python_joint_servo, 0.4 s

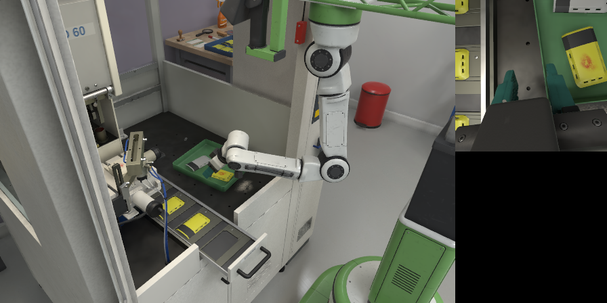R joints -10 -18 -29 115 -26 -68 31, 669 172 106, 57 8 -82, 14 -99 0, 41. Torso joints 509. Camera -110 929 962, 55 -61 -57, -74 -67 0
arm.servo_j([-0.177, -0.314, -0.507, 2.003, -0.456, -1.185, 0.534])
arm.gripper.move(0.041)
torso.move(0.509)

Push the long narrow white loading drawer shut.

arm.servo_j([-0.214, -0.315, -0.799, 1.985, -0.730, -1.415, 0.982])
arm.gripper.move(0.001)
